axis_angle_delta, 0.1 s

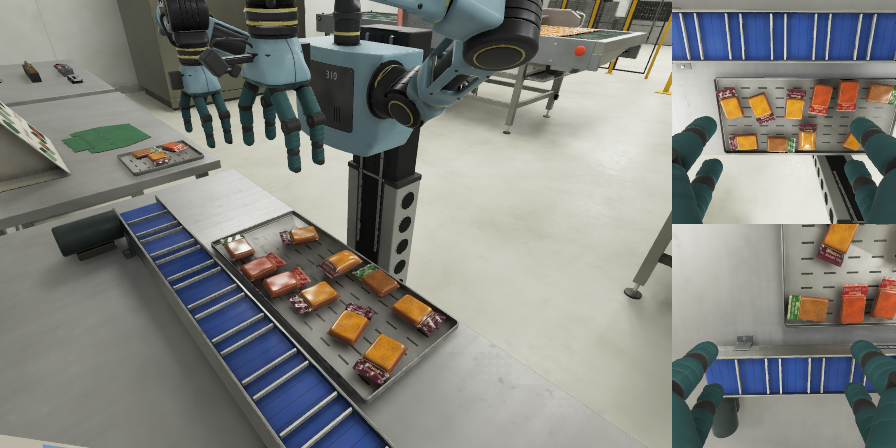R 401 -36 1122, 0 0 -100, 1 100 0, 98, tips 19 -56 132, 19 57 132, -19 57 132, -19 -57 132. L 434 305 1201, 0 0 -100, 0 -100 0, 98, tips 19 57 132, 19 -58 132, -19 -58 132, -19 58 132. Base. Camera 695 732 1388, -54 -65 -54, -77 64 1

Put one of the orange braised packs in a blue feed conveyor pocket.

right position: -3.0 2.3 -4.2; rotation: -0.01 0.03 -1.00 4.0; gripper: 8.1; thumb: 0.0 1.0 -0.1; index: 0.0 -1.0 -0.1; middle: 0.0 -1.0 -0.1; ring: 0.0 1.0 -0.1
left position: 1.1 1.4 -0.2; rotation: 0.47 0.88 0.04 0.1; gripper: 8.1; thumb: 0.0 -1.1 -0.1; index: 0.0 1.0 -0.1; middle: 0.0 1.0 -0.1; ring: 0.0 -1.1 -0.1
base: 0.0 0.0 0.0
